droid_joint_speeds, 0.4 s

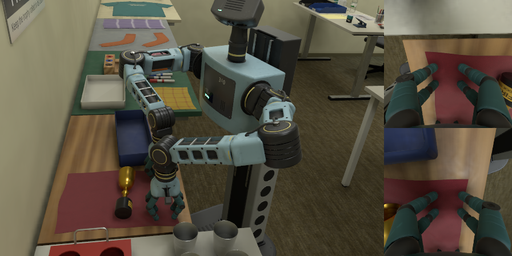R joints 93 6 -103 99 -89 77 114, 359 62 17, 0 0 -100, -94 35 0, 36, tips 19 -26 131, 19 26 131, -19 26 131, -19 -26 131. L joints 110 56 -124 116 -87 70 35, 424 233 17, 0 0 -100, 94 -35 0, 36, tips 19 26 131, 19 -26 131, -19 -26 131, -19 26 131. Torso joints 591. Base. Camera 767 941 767, -44 -74 -50, -88 48 6

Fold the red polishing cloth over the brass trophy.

[-0.01, -0.02, -0.01, 0.00, -0.01, 0.00, 0.03, 0.79, 0.000, 0.008, 0.000, 0.000, -0.005, 0.000, 0.000, -0.008, 0.000, 0.000, 0.007, 0.000, -0.01, 0.04, -0.01, 0.03, -0.03, 0.00, 0.00, 0.81, 0.000, -0.012, 0.000, 0.000, 0.008, 0.000, 0.000, 0.008, 0.000, 0.000, -0.011, 0.000, -0.001, 0.000, 0.000, 0.000]
